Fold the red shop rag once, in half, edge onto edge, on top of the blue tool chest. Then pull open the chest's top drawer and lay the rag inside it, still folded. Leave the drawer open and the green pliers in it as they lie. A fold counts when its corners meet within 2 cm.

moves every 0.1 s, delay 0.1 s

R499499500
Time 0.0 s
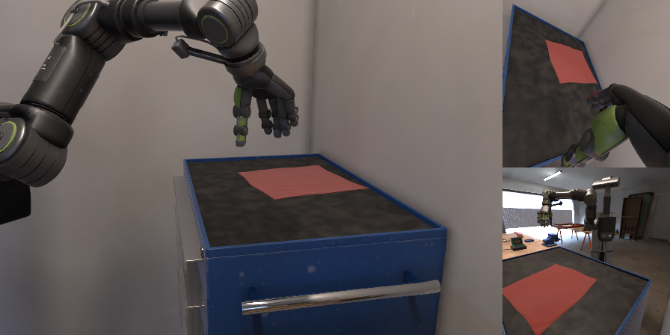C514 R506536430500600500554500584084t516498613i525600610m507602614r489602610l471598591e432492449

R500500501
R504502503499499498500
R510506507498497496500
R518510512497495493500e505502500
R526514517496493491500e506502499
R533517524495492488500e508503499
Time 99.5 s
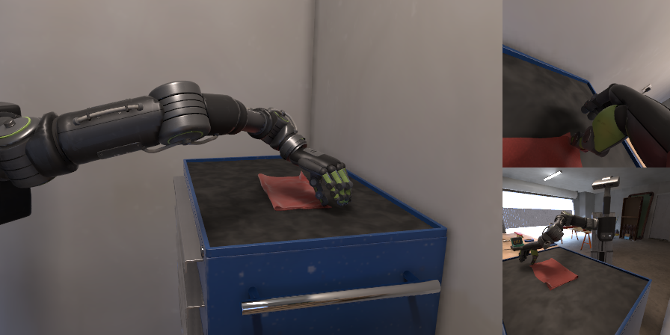C514 R548577469524596482577471444037t516523614i525576614m507576615r489576611l472578598e472527426

R491504505t500501500
R496508502
hold
hold
hold
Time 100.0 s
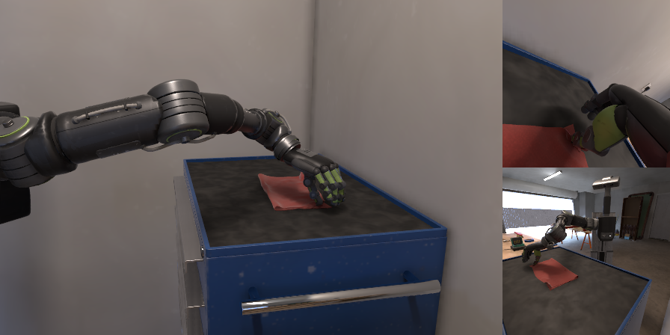C514 R545578470524596483577471444034t516526613i525576614m507576615r489576611l472578598e472527427

Rt500498500
R500503499t500497500
hold
Rt500496500
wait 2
R501493499t500496501
R502483498
R503476498
R502475498t500501500
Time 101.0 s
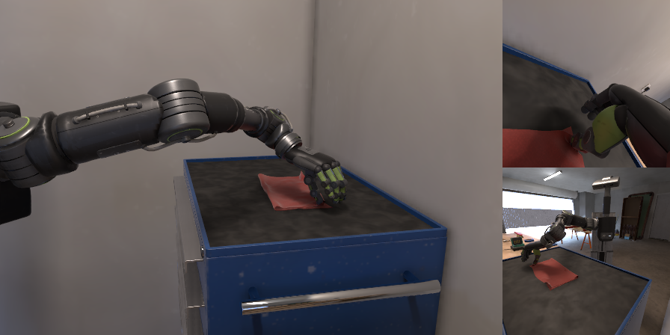C514 R547575470524596482577471444038t516522613i525576614m507576615r489576611l472578598e472525426

R500483498
R499492499500499500500t500502500
hold
hold
hold
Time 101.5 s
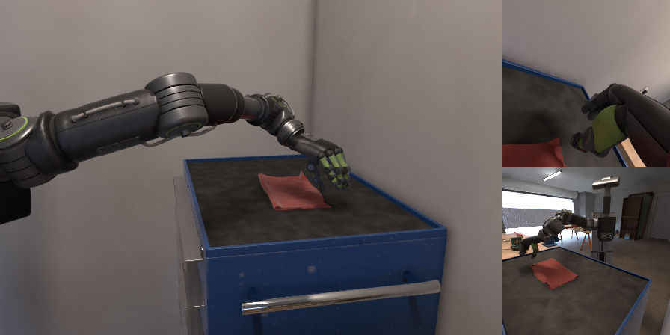C514 R547570469524596482578471444036t516524613i525576614m507576615r489576611l472578598e471524426

R489505507500499499500
R482512512500498499500
R482516511
R490516506500499500500
R498514501
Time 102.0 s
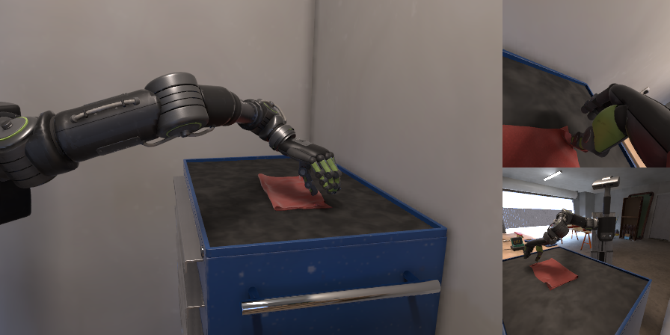C514 R542574473525595483578470446036t516524613i525576614m507576615r489576611l472578598e471524426

R503509497e502507498
R507504495
R508501494
R509499494
R509499493
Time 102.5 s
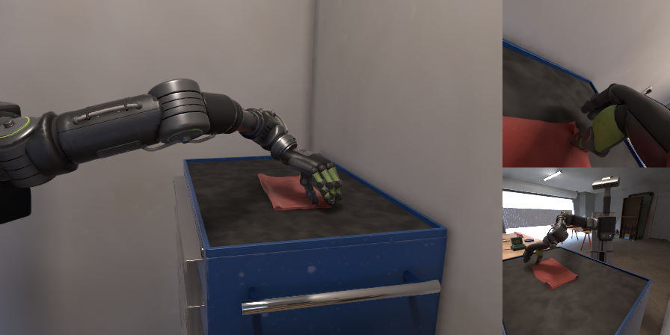C514 R545578471525595483579470446036t516524613i525576614m507576615r489576611l472578598e472526426

R509499494
R509499494
R507501495
R505503496
R502503497
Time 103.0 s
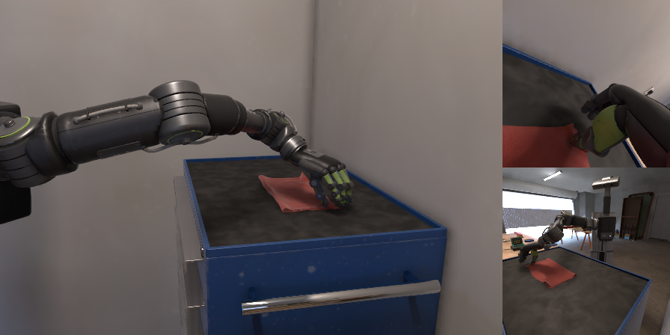C514 R550578469525595483579470446036t516524613i525576614m507576615r489576611l472578598e472527426

hold
hold
R500501499
R500493499t500498500
R500484499
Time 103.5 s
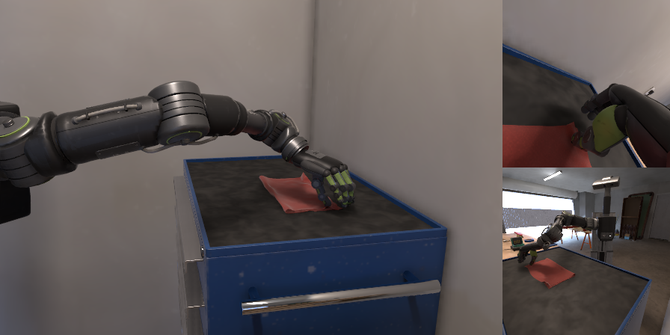C514 R550578468524596483579470446035t516525613i525576614m507576615r489576611l472578598e472527426

R500475500
R499472500
R498480500
hold
hold
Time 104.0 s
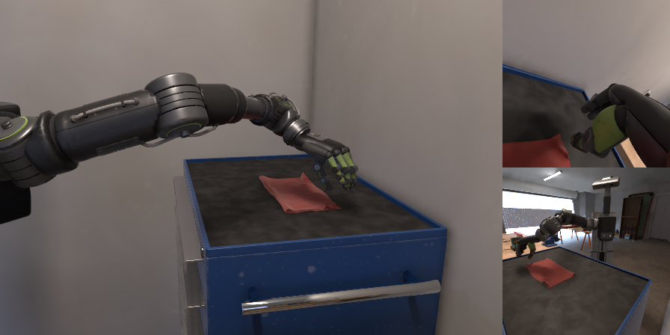C514 R550569468525595483579470446037t516523613i525576614m507576615r489576611l472578598e471524426

hold
R496498511500492500500
R493497523500484499500
R492496530500480499500e501501493
R492496529500480499500
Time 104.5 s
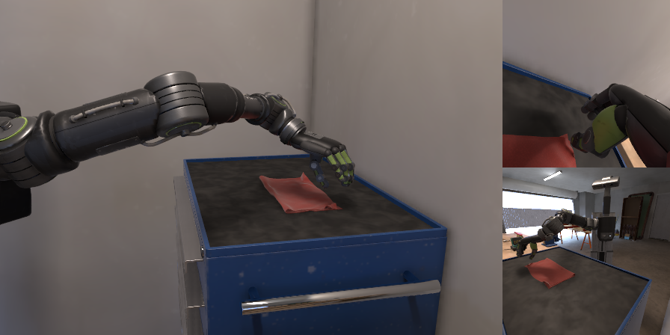C514 R549568475528595487587469460037t516523613i525576614m507576615r489576611l472578598e471523424

R492497529501480499500
R493496529501480499500
R492496529501480499500
R492496530500480499500
R492497530500480499500
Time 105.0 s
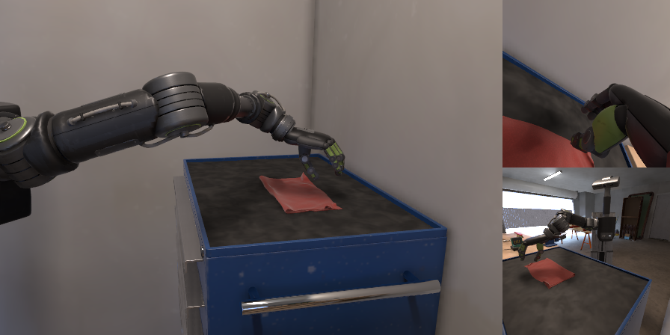C514 R546567490532595498595468492037t516523613i525576614m507576615r489576611l472578598e471523422

R493498529500480499500
R492499529501479499500
R492500529501480500500
R492501529501480500500
R493502529500480499500
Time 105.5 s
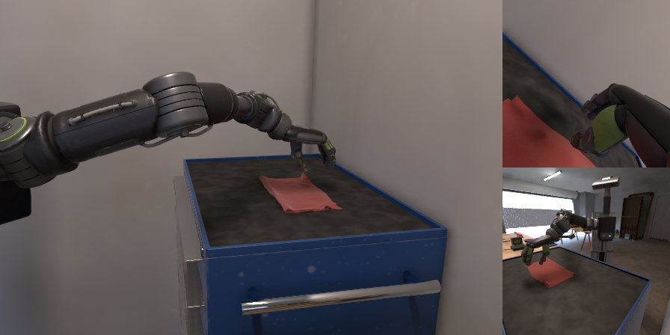C514 R543567506531595509591468525037t516523613i525576614m507576615r489576611l472578598e471523423

R493502529500480499500
R493503529501480499500
R493502529501480499500
R493502528501480499500
R493501529500480499500
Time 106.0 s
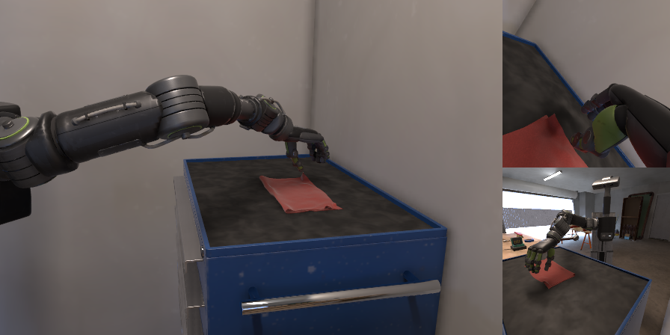C514 R540569521527594520577467555037t516523613i525576614m507576615r489576611l472578598e471525428

R494502527500482499500
R496501517501489500500
R498500506501496500500
hold
hold
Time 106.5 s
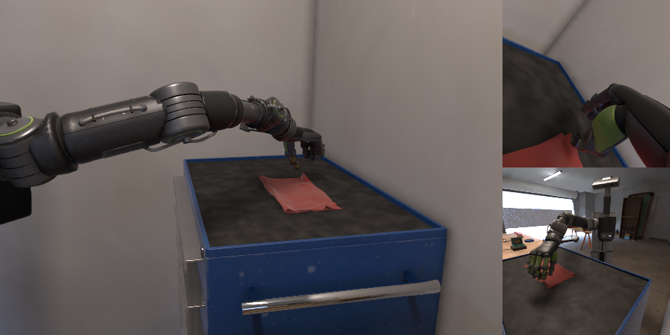C514 R538570528524594524566466567037t516523613i525576614m507576615r489576611l472578598e471527433

hold
hold
R502506502
R504513504
R506514506
R506509507
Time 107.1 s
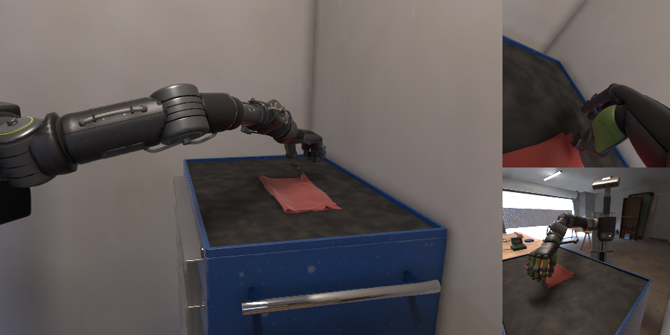C514 R540574529524594524567466567037t516523613i525576614m507576615r489576611l472578598e471530436

R505504507
R504503507
R504504507
R503506506
R502507504
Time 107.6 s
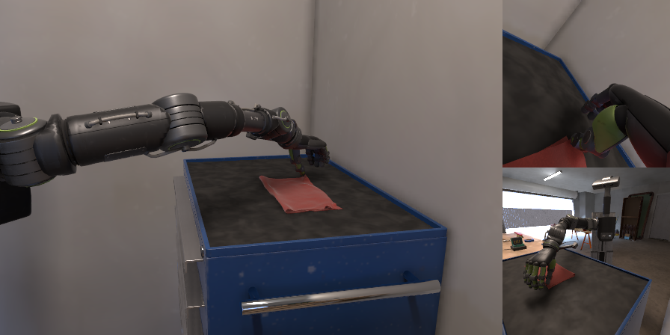C514 R543577533524594524566466567037t516523613i525576614m507576615r489576611l472578598e469534443

R500506501
R499503500
hold
Rt500499501
hold
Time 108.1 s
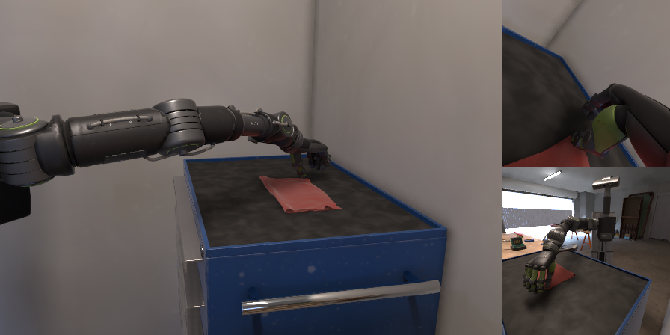C514 R543578533524594524566466566035t516525613i525576614m507576615r489576611l472578598e468536444

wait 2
R499497500t501497500
R499491500
R499484499
R497479497t500499500
R494476494t500501500e504490487
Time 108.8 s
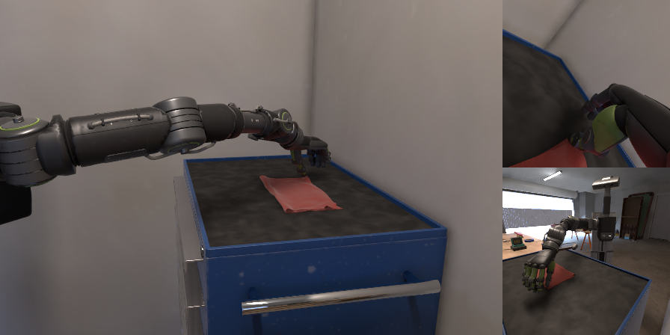C514 R543575533524594524567466566037t517523613i525576614m507576615r489576611l472578598e468533443

R492477492
R494484494
hold
R498499500
Rt499500500
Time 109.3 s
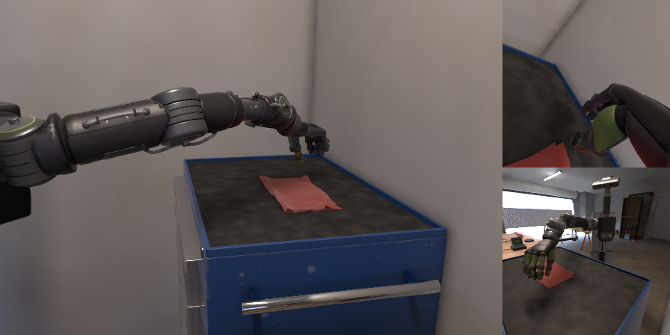C514 R542567531524594524566466566036t517524613i525576614m507576615r489576611l472578598e470530438

hold
hold
hold
R498497500
hold
hold
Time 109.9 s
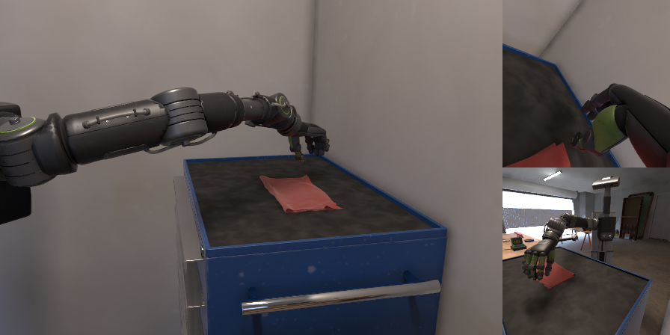C514 R542567531524594524567466566036t516524613i525576614m507576615r489576611l472578598e470530438

hold
Rt505504500i501498500m500497500r500496500l500498500
Rt505501501i501497500m500498500r500498500
Ri501495500m499496499r499495500
Rt505501501i501495500m499496499r499495499l500498500
Rt505501501i501495500m499496499
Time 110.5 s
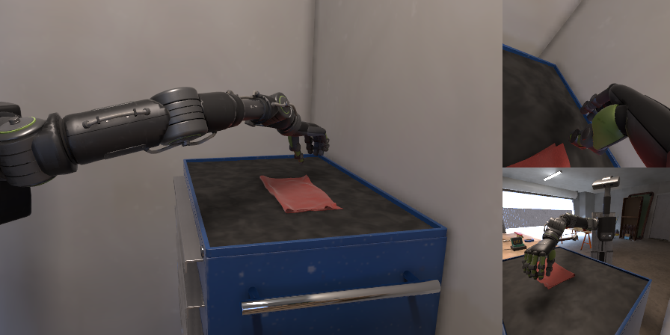C514 R541567531524594524566466566031t521525614i526572614m506572614r488571611l472575598e470530438

Rt505501501i500495500m500496499r499495499
Rt505501501i500495500m500496499r499496499l500498500
Rt505502500i499496499m500496498r499496499
Rt505504500i499496499m500496498r500496499
Rt505505499i499496499m500496498r500496499l501499500
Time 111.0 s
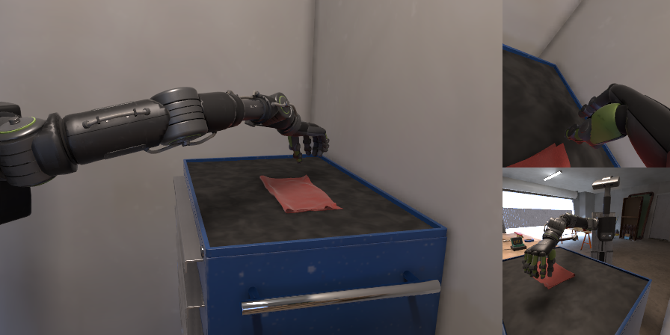C514 R541567531524594524566466566021t529527615i525563613m506566612r487565610l472573598e470530438

Rt505505499i500499500m500496498r500496499l501499500
Rt505505499m500496498r500496499l501499500
Rt504505499m500496498r500496499l500498500
R492497497498496498500t504505499i500499500m500496498r500496498
R480494493494490497500t504505499i500499500m500496498r500496498
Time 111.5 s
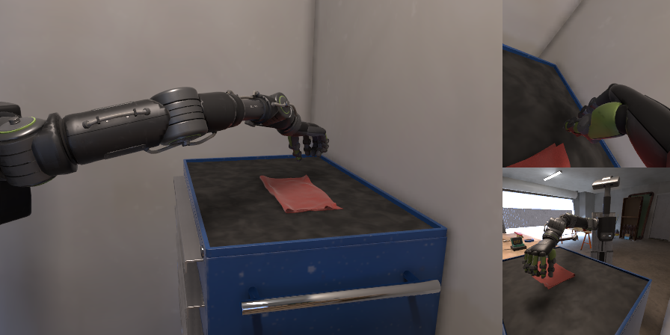C514 R541567531524594524565466568010t536535614i525561612m506560609r487559608l472570598e470529437

R471492490491485495500t504505498m500496498r500496498l501499500
R466491489490483495500t504506498m500496498r500496498l501499500
R466491489489483495500t504507498m500496498r500496498l501499500
R466492489489483495500t504505498m500496498r500496498l501499500
R467492489489483495500t503507497m500496498r500496498l501499500
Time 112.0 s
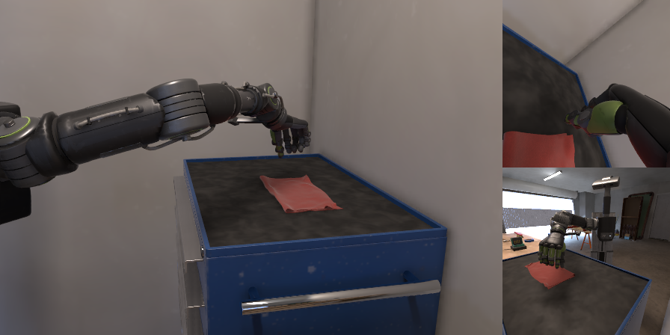C514 R526563526528595515541474587000t543543611i525560612m506554606r487553605l472569598e472525425

R467492489489483496500t503506497m500496498r501496498l501499500
R466492489489482496500t503504498m499496498r501496498l501499500
R466492489489482495500t503502499m499497498r500496498l501499500
R466492489489482495500t503501499m500497497r500496498l501499500
R466494489489483495500t503501499m501497497r500496498l500499500e500499491
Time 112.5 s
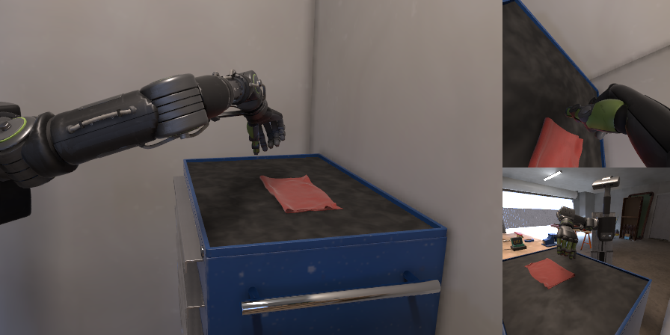C514 R510560520533594507512489599000t547548609i525560612m505549603r488547602l473567598e472523418

R466497490489483496500t503500498m501497497r500496498e500501493
R467501490488483495500t503500499m501497497r500497497
R468504490488483495500t503500499m501497497r500497497
R468507490489483495500t504500499m501497497r500497498
R468508489489483496500m501497497r500497498
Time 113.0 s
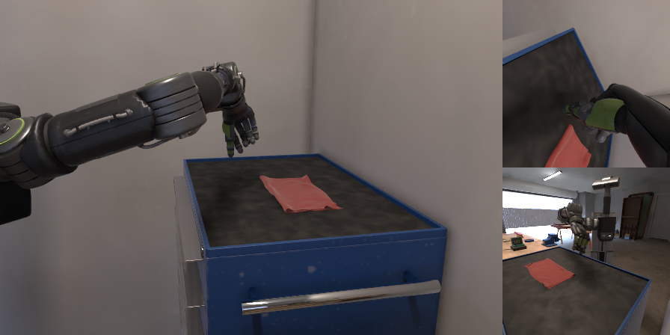C514 R495561515540592500483508598000t552549607i525560612m507544598r488542598l473566598e471522415

R468508489489483496500t503501498m500497497r500498498
R468508490489483495500t503501498
R467508490489482495500t503500498m500499498
R468508490489483495500t503500499r500500499
R468508490489483495500t504500499
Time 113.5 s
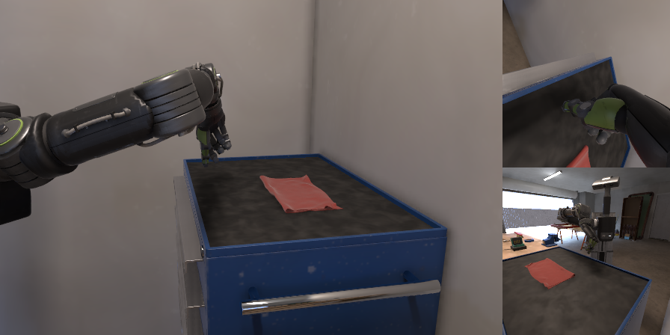C514 R480565510548587496456528586000t557550604i525560612m507541594r488540596l473566598e471521415

R468509490489483495500t503500499m500499499r500500499
R468508490489483496500t503501498m500499498r500500499e500499506
R469508489489484496500t503501498
R468508489490484495500t503501498r500499499
R469509490490483495500t503501498m500500499r500499499
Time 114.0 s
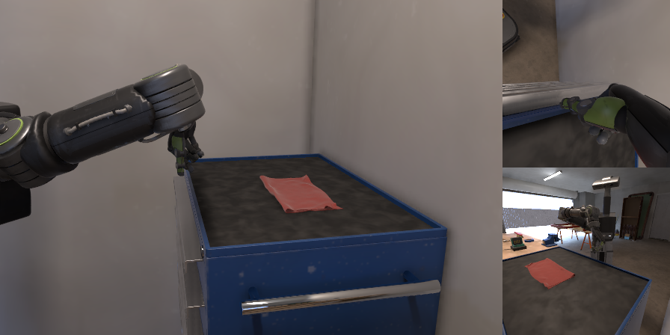C514 R465570504557582496438546563000t562550602i525560612m507540592r488539594l473566598e470519418

R468509490489483495500t503501498
R469510490489483495500t503501498r500500499
R471512490489483495500t503500498m500500499
R476518491489483495500t503500498r500500499
R483527494489483495500t503500498r500500499
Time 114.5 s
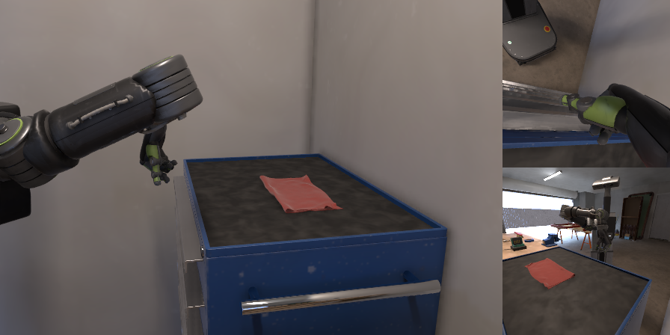C514 R451576500565576500428561533000t566551599i525560612m507540591r488539593l473566598e469516424

R491538497490483496500t503501498m499500499e500507520
R498547499490483496500t503501498r500500499e501513522
R502552500490484495500t503501498r500500499e500515525
R504555500489483495500t503501498m499500499e497515528
R503543501492486496500t503501498r500499499e497513523
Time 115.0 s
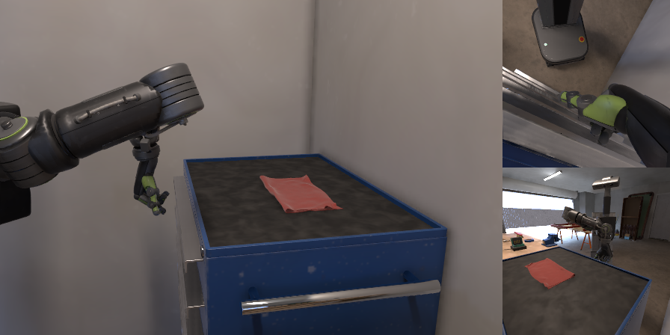C514 R450599499570571506429570499000t571553596i525560612m506540590r488538591l473567598e468521436

R501522501t503501498m499500499r500499499l501500500
R499505500t502502497l502502500
R499499499500500500500t503500498m500500499r500500499l503503500
R499499499t504499498l503504500
Rt503500498i500498500r500500499l503505500
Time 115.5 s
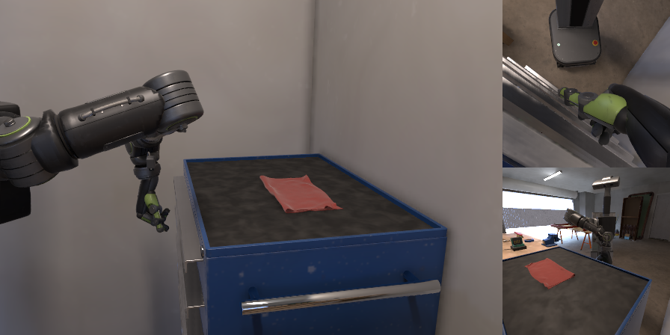C514 R451605499571570508430571492000t576553593i525560612m505540588r488537589l470570599e468523439

Rt504498498i500499500r500500499l503504500
Rt504497497r500500499
Rt504497497r500500499l504501500
Rt503499497r500500499l504501500
Rt500505497r500500499l504502500
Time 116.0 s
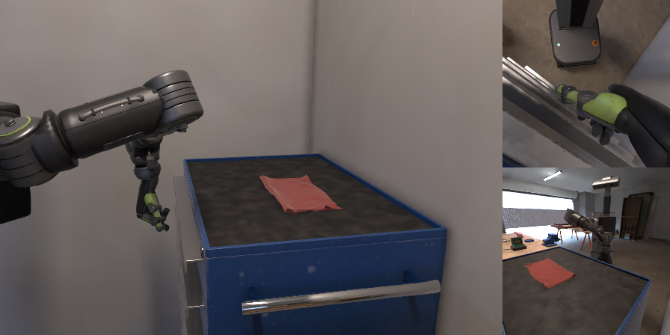C514 R451605499571570508430571492000t581551589i525559612m505540588r488537588l470574599e468523439

Rt499507497i500501500l504501500
Rt499507497l504501500
Rt500504497l504500500
Rt501502497l504500500
Rt502502497i500502501l504500500
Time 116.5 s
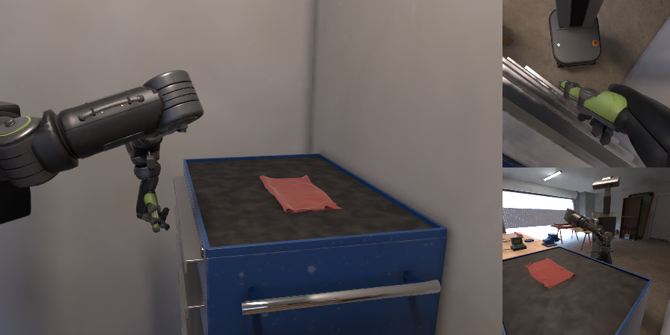C514 R451605499571570508430571492000t581559584i525557611m505540588r488537587l470574599e468523439

Rt501503497l504500500
Rt501503497l504500500
Rt502501497l504500500
Rt502501497i500499500l504500500
Rt502501497l504500500
R499500501t502501497l504500500
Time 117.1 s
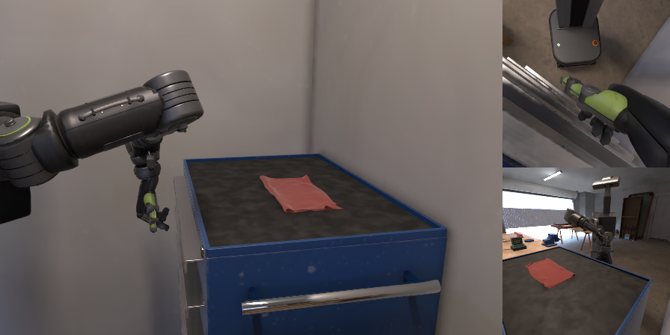C514 R451605499571570508430571492000t584562579i525559612m505540588r488537587l470574599e468523439

Rt501501497i500501500
Rt501501497l504500500
Rt501502497l504501500
Rt500503497l504501500
Rt500503497i500502501l504501500
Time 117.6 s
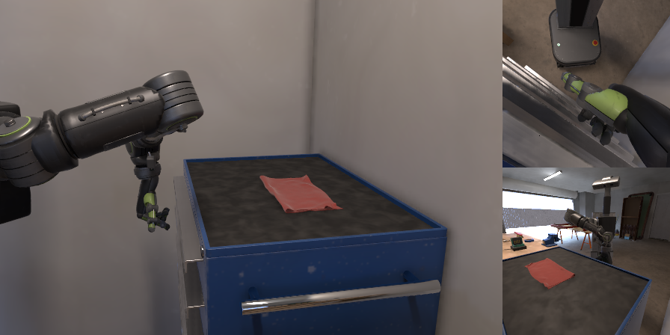C514 R451605499571570508430571492000t586564574i524556611m505540588r488537587l470574599e467523440

Rt498500501l504501500
Rt498500502l504500500
Rt498500502l504500500
Rl504500500
Ri500499500l504500500
Rl504500500
Ri501500500l504500500
